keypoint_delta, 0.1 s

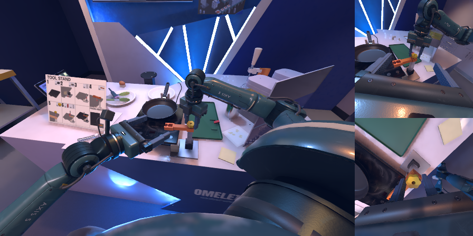R 63 399 437, 0 100 -1, 71 0 -70, 43. L -78 303 317, 68 19 71, 72 1 -69, 110. Base. Head -34 40. Camera 573, 0 64 77, 100 0 0

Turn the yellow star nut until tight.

R500499500484499471517499529 L500500500 B500500500
